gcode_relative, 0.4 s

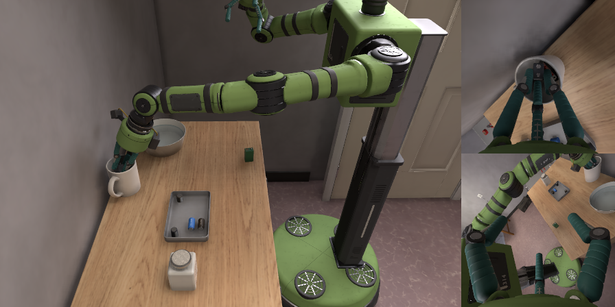R 393 -48 376, 12 88 -45, 98 -19 -11, 102. L 744 266 84, 47 4 -88, -28 -94 -19, 20. Camera 447 985 715, 0 -77 -63, -100 1 0

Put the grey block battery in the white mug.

T2 G91 G1 X0.0 Y0.0 Z0.0 A0.0 B0.0 C0.0 S35.2
